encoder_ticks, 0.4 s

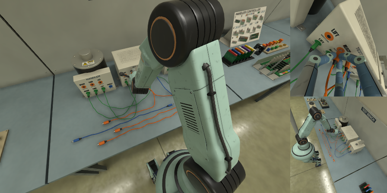R joints -11 26 125 28 -39 48, 580 45 125, 84 -13 -53, 12 -90 41, 10, tips 0 -15 147, 8 4 144, -12 9 147. Torso joints 280. Base. Head -22 55. Camera 39 183 670, 53 -22 -82, -38 -93 0
1923,2349,3469,2365,1600,2595,10,0,-15,147,8,4,144,-12,9,147,280,0,0,2048,1797,2675

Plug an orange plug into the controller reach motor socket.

1924,2352,3461,2368,1605,2591,0,-1,-2,140,4,1,141,0,-6,138,280,0,0,2048,1797,2674
